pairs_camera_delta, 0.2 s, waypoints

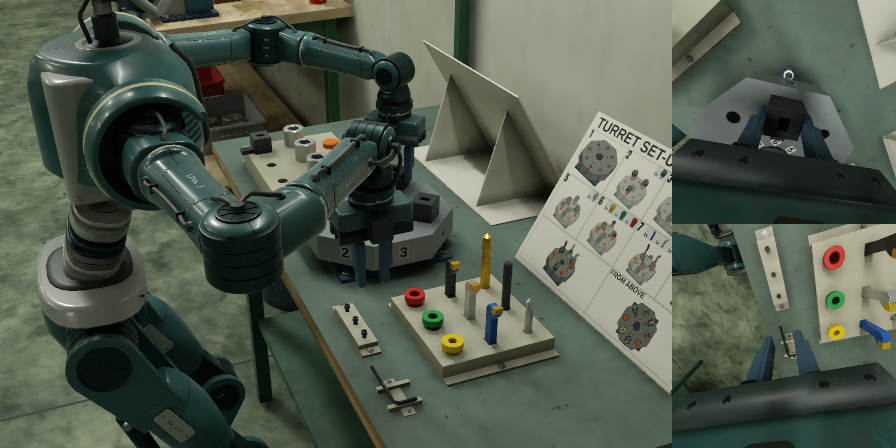R 54 75 1220, 4 88 47, 94 -19 27, 26. L 116 -99 1631, 4 88 47, 90 17 -40, 44. Base. Camera 798, -4 -88 -47

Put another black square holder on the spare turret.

R: position x=+0 y=+0 z=+0 | L: position x=-1 y=+0 z=-1 rotation rx=-0.1 ry=+0.0 rz=-0.1 grip=+15 | base forward=+0 left=+0 turn_left=+0.0
